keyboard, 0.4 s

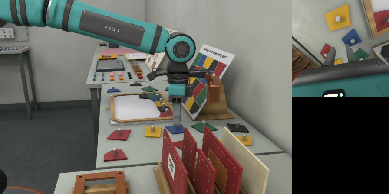R 95 323 757, 0 100 0, 17 0 99, 32. Camera 383, 0 31 95, 100 1 0

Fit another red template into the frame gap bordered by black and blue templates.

> d13 s48 e10
